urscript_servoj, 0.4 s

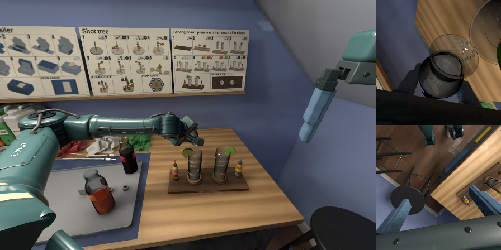R joints 120 29 -72 100 -55 115 -97, 338 -101 406, 0 0 -100, 0 100 0, 110. L joints 91 58 -95 115 37 -63 135, 580 255 186, 81 5 -59, -54 46 -70, 59. Torso joints 435. Base. Head 26 29. Camera 112 40 510, 79 38 -48, 43 -90 0
servoj([2.1005, 0.5118, -1.2527, 1.7412, -0.9596, 2.0053, -1.6942]) # right
rq_move(0) # right
servoj([1.5860, 1.0196, -1.6601, 2.0046, 0.6467, -1.1073, 2.3599]) # left
rq_move(119) # left
set_torso([0.435])
set_base([0.000, 0.000, 0.0000])
set_head([0.4497, 0.4993])

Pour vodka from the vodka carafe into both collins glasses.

servoj([2.1006, 0.5129, -1.2523, 1.7426, -0.9592, 2.0051, -1.6937]) # right
servoj([1.5822, 1.0138, -1.6643, 2.0226, 0.5899, -1.1324, 2.3730]) # left
rq_move(148) # left
